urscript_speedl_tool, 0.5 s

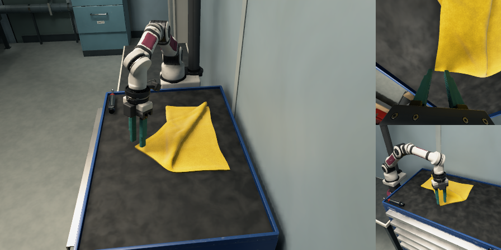R -154 592 702, -8 99 -11, 78 -1 -63, 30. Camera 1585, 0 61 80, 100 0 0

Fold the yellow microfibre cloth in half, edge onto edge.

speedl(in_tool([0.001, -0.002, 0.011, 0.00, 0.01, 0.00]), a=5)
rq_move(160)
